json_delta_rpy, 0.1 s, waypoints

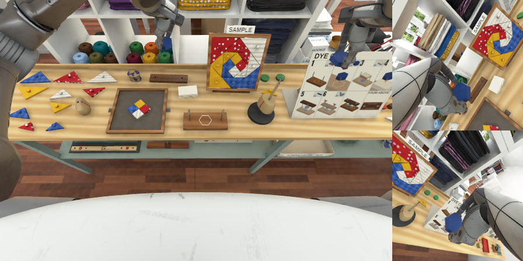R 508 -389 1263, -7 -24 -97, 96 -26 0, 28, tips 13 19 134, 16 78 136, 7 48 68, -11 47 60. L 641 103 1215, 9 24 -97, -94 34 0, 28, tips 13 -19 134, 16 -78 135, 7 -48 67, -11 -47 60. Base. Head 0 62. Camera 120 2 1570, 47 0 -88, 0 -100 0

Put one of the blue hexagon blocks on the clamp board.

{"right": {"position": {"x": -0.5, "y": -0.9, "z": -0.1}, "rotation": {"roll": 0.1, "pitch": 0.0, "yaw": -0.5}, "grip": 0.13, "thumb": {"thumb_x": 1.1, "thumb_y": 10.4, "thumb_z": -1.1}, "index": {"index_x": 0.4, "index_y": -10.4, "index_z": -1.9}, "middle": {"middle_x": 0.0, "middle_y": 0.0, "middle_z": -0.1}, "ring": {"ring_x": 0.0, "ring_y": -0.9, "ring_z": -0.1}}, "left": {"position": {"x": -0.4, "y": -0.9, "z": 0.4}, "rotation": {"roll": 0.2, "pitch": 0.0, "yaw": 0.0}, "grip": 0.13, "thumb": {"thumb_x": 0.9, "thumb_y": -10.5, "thumb_z": -1.2}, "index": {"index_x": 1.2, "index_y": 10.4, "index_z": -1.9}, "middle": {"middle_x": 0.0, "middle_y": 0.8, "middle_z": 1.4}, "ring": {"ring_x": 0.0, "ring_y": 0.6, "ring_z": 0.1}}, "base": {"forward": -1.0, "left": 9.2, "turn_left": -0.1}, "head": {"pan": 0.0, "tilt": -0.1}}
